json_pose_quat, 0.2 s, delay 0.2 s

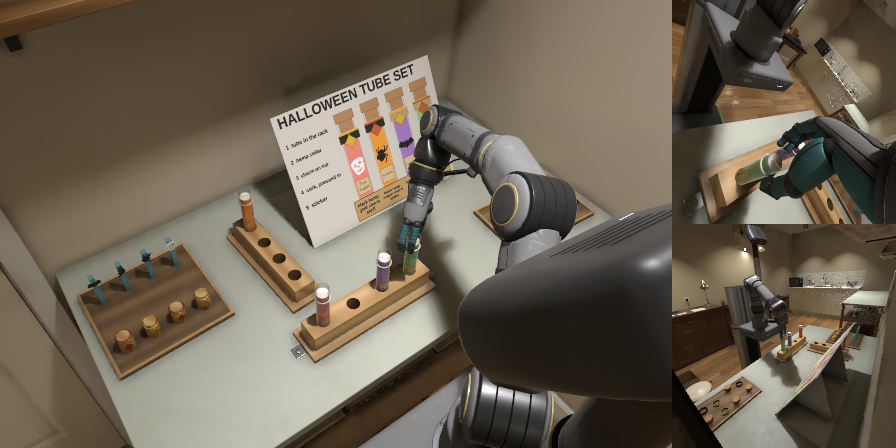R 414 -155 155, -1 1 -100, -45 89 2, 44, tips 13 11 104, 20 67 105, 5 68 105. Base. Camera -75 363 960, 55 -38 -74, -57 -82 0
{"arm": {"position": [0.414, -0.155, 0.155], "rotation": [0.004, 0.231, -0.973, -0.008], "gripper": 0.044, "thumb": [0.013, 0.011, 0.104], "index": [0.020, 0.067, 0.105], "middle": [0.005, 0.068, 0.105]}, "base": [0.000, 0.000, 0.000]}

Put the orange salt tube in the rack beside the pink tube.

{"arm": {"position": [0.468, -0.118, 0.188], "rotation": [0.002, 0.040, -0.999, -0.008]}}
